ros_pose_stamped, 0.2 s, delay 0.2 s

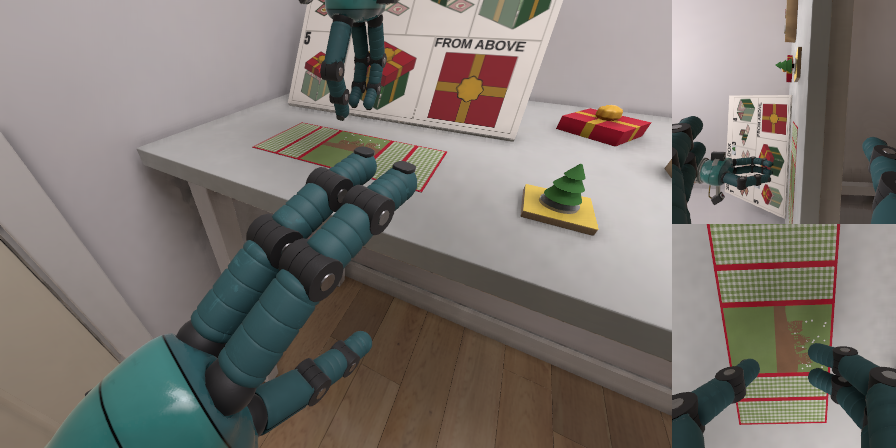R 582 44 66, -1 0 -100, 93 -36 -1, 40, tips 0 -29 145, 12 28 147, -12 28 147. L 303 13 30, 80 -60 0, 0 0 -100, 126, tips 0 75 145, 12 -74 147, -12 -74 147. Base. Head 8 38. Camera 187 12 168, 78 11 -62, 14 -99 0
right_pose: {position: {x: 0.5818, y: 0.0444, z: 0.0660}, orientation: {x: -0.824, y: -0.567, z: 0.004, w: 0.001}}
right_gripper: {position: 0.0396}
right_thumb: {thumb_x: 0.0000, thumb_y: -0.0289, thumb_z: 0.1452}
right_index: {index_x: 0.0115, index_y: 0.0278, index_z: 0.1466}
right_middle: {middle_x: -0.0115, middle_y: 0.0278, middle_z: 0.1466}
left_pose: {position: {x: 0.3029, y: 0.0126, z: 0.0301}, orientation: {x: -0.314, y: 0.633, z: -0.634, w: 0.315}}
left_gripper: {position: 0.1261}
left_thumb: {thumb_x: 0.0000, thumb_y: 0.0751, thumb_z: 0.1455}
left_index: {index_x: 0.0115, index_y: -0.0740, index_z: 0.1466}
left_middle: {middle_x: -0.0115, middle_y: -0.0740, middle_z: 0.1466}
base: {forward: 0.0000, left: 0.0000, turn_left: 0.000}
head: {pan: 0.138, tilt: 0.663}

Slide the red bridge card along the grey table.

right_pose: {position: {x: 0.5860, y: 0.0463, z: 0.0541}, orientation: {x: -0.829, y: -0.560, z: 0.000, w: -0.001}}
right_gripper: {position: 0.0400}
right_thumb: {thumb_x: 0.0000, thumb_y: -0.0292, thumb_z: 0.1452}
right_index: {index_x: 0.0115, index_y: 0.0279, index_z: 0.1465}
right_middle: {middle_x: -0.0115, middle_y: 0.0279, middle_z: 0.1465}
left_pose: {position: {x: 0.3027, y: 0.0127, z: 0.0301}, orientation: {x: -0.315, y: 0.632, z: -0.634, w: 0.315}}
base: {forward: -0.0001, left: -0.0001, turn_left: 0.000}
head: {pan: 0.135, tilt: 0.662}
